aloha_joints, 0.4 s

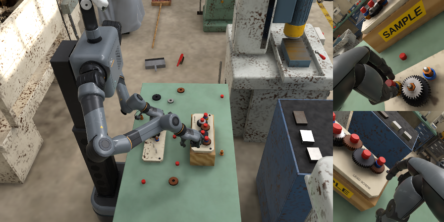R joints 19 68 -54 121 19 -52 65, 510 -221 163, 0 0 -100, 99 12 0, 43, tips 17 6 120, 27 87 121, 6 44 75, -13 40 67. L joints -12 20 -68 107 -43 -76 82, 309 -1 61, 5 1 -100, -99 -15 -5, 14, tips 17 -28 124, 24 -58 124, 6 -60 125, -14 -43 56. Torso joints 858. Base. Camera 528 -1193 1358, -10 71 -70, 99 9 -5
[-0.212, 0.341, -1.192, 1.867, -0.755, -1.327, 1.433, 0.15, 0.017, -0.028, 0.124, 0.024, -0.058, 0.124, 0.006, -0.060, 0.125, -0.014, -0.043, 0.056, 0.325, 1.195, -0.938, 2.112, 0.336, -0.910, 1.127, 0.44, 0.017, 0.006, 0.120, 0.027, 0.087, 0.121, 0.006, 0.044, 0.075, -0.013, 0.040, 0.067, 0.858, 0.000, 0.000, 0.000]

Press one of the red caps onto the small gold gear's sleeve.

[-0.209, 0.381, -1.185, 1.980, -0.717, -1.351, 1.339, 0.40, 0.017, -0.017, 0.123, 0.026, -0.073, 0.124, 0.006, -0.074, 0.124, -0.014, -0.042, 0.061, 0.326, 1.193, -0.939, 2.112, 0.336, -0.912, 1.127, 0.45, 0.016, 0.007, 0.120, 0.027, 0.086, 0.121, 0.006, 0.044, 0.075, -0.013, 0.040, 0.066, 0.858, 0.000, 0.000, 0.000]
